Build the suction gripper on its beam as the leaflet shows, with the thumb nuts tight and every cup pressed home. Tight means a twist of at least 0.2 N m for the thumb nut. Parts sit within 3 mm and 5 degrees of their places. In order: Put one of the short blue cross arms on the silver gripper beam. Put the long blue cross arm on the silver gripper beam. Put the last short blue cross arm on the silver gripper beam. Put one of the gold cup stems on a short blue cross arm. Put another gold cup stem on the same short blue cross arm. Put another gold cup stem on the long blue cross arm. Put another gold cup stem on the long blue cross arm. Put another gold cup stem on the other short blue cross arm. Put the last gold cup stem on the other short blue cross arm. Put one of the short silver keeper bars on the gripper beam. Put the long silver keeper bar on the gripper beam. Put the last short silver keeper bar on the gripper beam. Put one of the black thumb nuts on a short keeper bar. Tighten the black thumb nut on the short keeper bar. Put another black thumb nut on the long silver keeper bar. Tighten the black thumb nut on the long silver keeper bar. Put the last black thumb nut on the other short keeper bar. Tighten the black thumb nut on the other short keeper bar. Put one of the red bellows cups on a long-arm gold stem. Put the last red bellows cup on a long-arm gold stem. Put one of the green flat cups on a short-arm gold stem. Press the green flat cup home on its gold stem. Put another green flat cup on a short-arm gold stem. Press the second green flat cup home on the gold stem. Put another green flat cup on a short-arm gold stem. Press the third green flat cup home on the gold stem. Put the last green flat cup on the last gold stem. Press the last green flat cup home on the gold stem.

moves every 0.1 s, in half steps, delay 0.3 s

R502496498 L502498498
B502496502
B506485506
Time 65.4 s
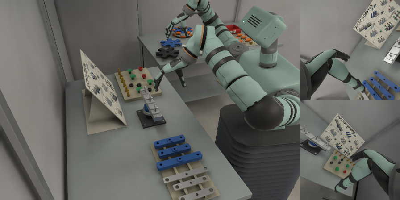C536 R532613545498600501400498490080t513490603i518589604m503589605e588610597 L516617426499600501600501509080t513510603i518411604m503410605e572599367

R500500504 B511471512
B516459517
L496496518 B520452520
B521449520
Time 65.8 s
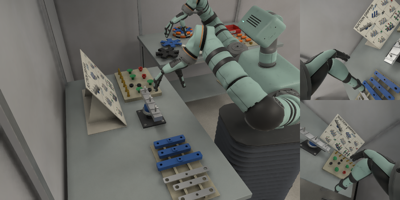C536 R529612546498600502401498488080t513490603i518589604m503589605e582610602 L515617427499600502599501511080t513510603i518411604m503410605e571600372

B519452519
B516460517
B512471512
B506485506
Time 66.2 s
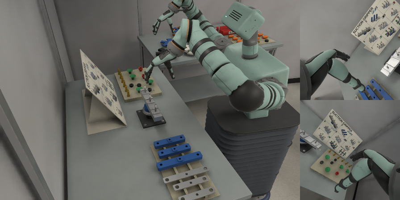C536 R514613562498600501401498483080t513490603i518589604m503589605e568610615 L506617442499600500599501516080t513510603i518411604m503410605e568599385

hold
hold
hold
hold
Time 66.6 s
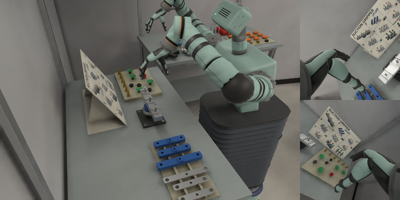C536 R506613568498600501402498480080t513490603i518589604m503589605e556610625 L503617448499600500598501519080t513510603i518411604m503410605e566599394

hold
hold
hold
hold
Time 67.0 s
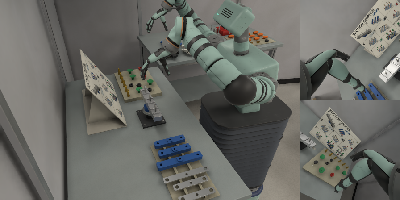C536 R507613567498600501402498480080t513490603i518589604m503589605e557610625 L503616447499600501598501519080t513510603i518411604m503410605e565599394

hold
R500500500t500501500i500499500m500499500 L504500498500502500500t500499500i500501500m500501500
R494504502t500506501i500494501m500493500 L504506498500506500500t500494501i500506501m500507500
R488510504t500511501i500489501m500488500 L506512496500512500500t500489501i500511501m500512500
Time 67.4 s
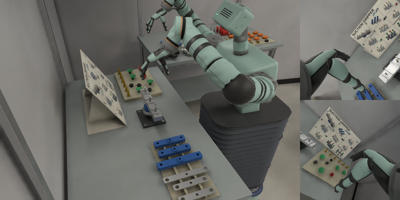C536 R507613567498600501402498480080t513490603i518589604m503589605e557610625 L503616447499600501598501519080t513510603i518411604m503410605e565599394

R484514504500498500500t500515501i500486501m500488500 L508518492500516500500t500485501i500514501m500512500
R480518507t500513500i500488500m500488500 L512524490500522500500t500487500i500512500m500512500
R474522509t500511500i500489500m500488500 L514532490500528500500t500489500i500510500m500511500
R466528511500498500500t500512500i500490500m500488500 L514538488500532500500t500491500i500505500m500504500
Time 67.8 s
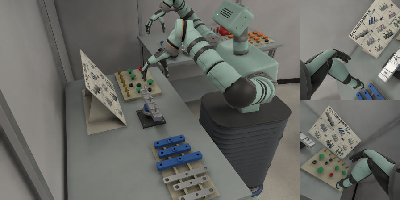C536 R504615568498600501402498480070t513498605i518580606m503581605e557611625 L503619447499600500599501513070t513502605i518420605m503419605e566601393

R462532515t500503500i500496500m500495500 L514540484500532500500t500498500i500501500m500501500
R460534517500498502500t500510499i500495499m500498499 L514540484502532500500t500497500i500502500m500502500
R458534517500498502500t500501500i500497500m500498500 L516540486502534500500t501485498i500510499m500507499
R458536517500498502500t500503500i500496500m500495500 L516540486500534500500t499500500i500501500m500502500
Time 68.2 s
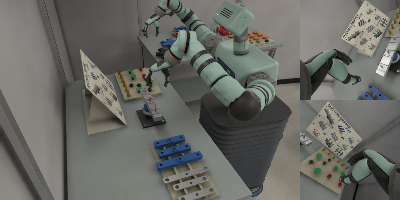C536 R496622571499600501402499478040t513513605i518566606m503566605e558613626 L506628444499600501599501488046t513489605i518431606m503429605e570612385

R456538515500498502500t500502500i500497500 L514540484500534500500t500504500
R456538515500496502500t501511498i500493499m500497499 L514540486500534498500
R458538517t502523494i500486496m500494498 L514540486500534498500
R458538517500498500500t500502500i500498500m500499500 L514540486500534500500
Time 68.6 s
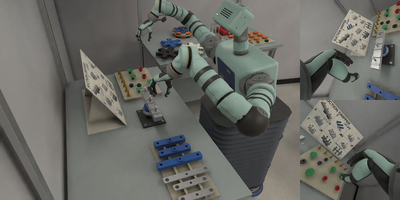C536 R486631574498600501403498476032t513516605i518562605m504562605e557616627 L508638441498600501593502462039t513485604i518434605m503433605e575621379

R458538515t499492502i500505501m500501501 L514540486500534500500
R458536515502498502500 L514540486500534500500
R456534517502498502500 L514540486500534500500
R456536517500498502500t500497500 L516542488500534498500e506540496
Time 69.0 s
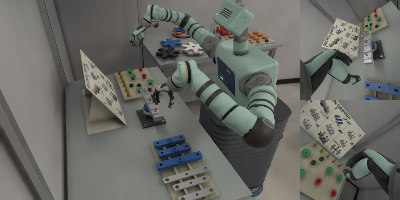C536 R476640578498600500403499474020t513525603i518556605m504560605e553622626 L511647438499600501580502439044t513489604i518432606m503432605e580628376

R458538517500498502500 L514540488500534498500
R458536519500496502500 L514538490500534500500
R456536519 L514538490500534500500
R458536517 L512534490500534500500
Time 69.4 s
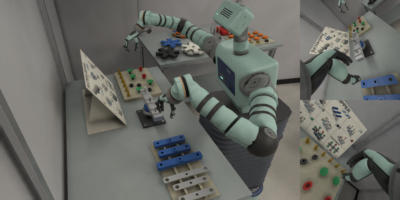C536 R466649582498600501404498472029t513518604i518560605m504561605e548628625 L513657436500600502561502421044t513489604i518432606m503432605e582636374

R460534515502498502500 L510532492500532500500
R458534517 L510536492498526500500
R458534517500498500500 L510540492498518500500
R464530515 L508546492
